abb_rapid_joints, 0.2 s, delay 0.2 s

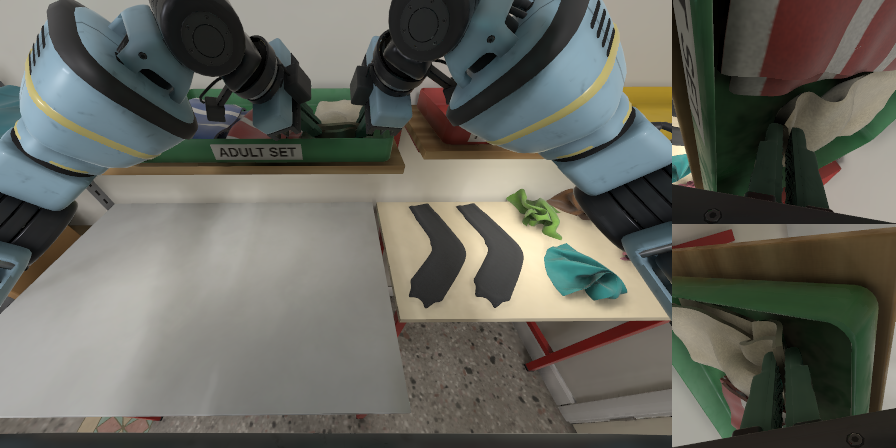R joints 119 20 -61 94 63 -94 -31, 604 -46 1132, 58 22 -79, -80 -5 -60, 5. L joints 115 26 -59 98 69 -81 -29, 603 40 1135, 55 -44 -71, 80 5 60, 5. Torso joints 394. Base. Head 0 46. Camera 199 0 1299, 70 0 -72, 0 -100 0
T_ROB_R: MoveAbsJ [118.8,20.2,-61.1,94.3,63.3,-94.1,-30.7], vmax, fine, tool0;
T_ROB_R: g_MoveTo 4.8;
T_ROB_L: MoveAbsJ [115.5,26.2,-59.2,98.2,68.9,-80.7,-28.6], vmax, fine, tool0;
T_ROB_L: g_MoveTo 4.9;
Set_torso [394.3];
Set_base [0.0,0.0,0.0];
Set_head [0.1,45.8];

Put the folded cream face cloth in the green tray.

T_ROB_R: MoveAbsJ [119.1,20.5,-60.6,96.3,64.0,-95.6,-29.2], vmax, fine, tool0;
T_ROB_R: g_MoveTo 0.0;
T_ROB_L: MoveAbsJ [115.7,26.7,-58.8,100.4,69.2,-81.8,-26.9], vmax, fine, tool0;
T_ROB_L: g_MoveTo 6.5;
Set_base [0.0,0.1,0.0];
